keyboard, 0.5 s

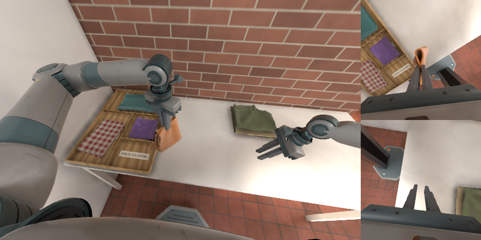R 388 593 277, -34 94 5, 16 0 99, 24. L -63 453 344, 0 100 0, 83 0 -55, 7. Base. Head 8 50. Camera 1577, 0 77 64, 100 0 0

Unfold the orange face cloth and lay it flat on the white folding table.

R> a37 r22 w43 i2 e1 j15 x10 L> d15 r5 w30 e19 x2
